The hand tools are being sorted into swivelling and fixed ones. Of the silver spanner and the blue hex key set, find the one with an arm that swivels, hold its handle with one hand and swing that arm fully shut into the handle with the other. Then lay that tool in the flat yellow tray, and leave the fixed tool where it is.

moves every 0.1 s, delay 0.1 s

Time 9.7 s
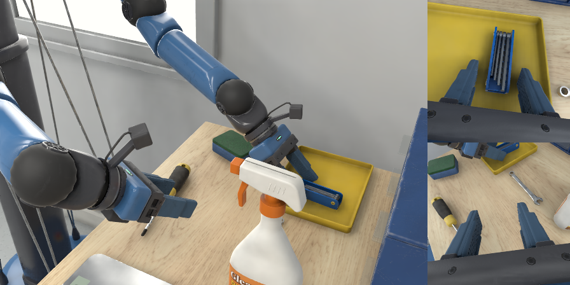C534 R488619387565557549560500420052e400586422 L548647428562567460446500416056e462579507

L495482503
L492473505
L488466508
L484464510
L483467510
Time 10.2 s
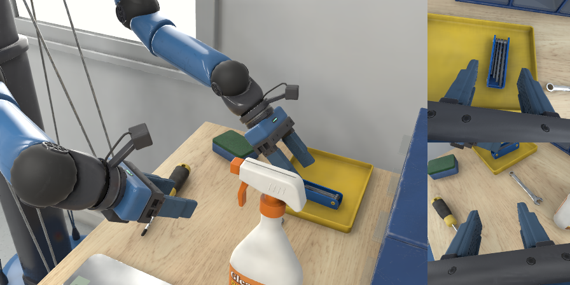C534 R488619387565557549560500420052e400586422 L545635430562567460446500416056e456583513

L487475508
L492483506
L496492503
hold
hold
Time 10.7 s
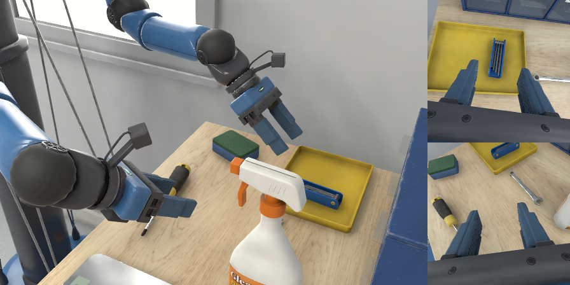C534 R488619388565557549560500420052e400586422 L538623434562567460446500416056e450586519

hold
L500499500
hold
hold
hold
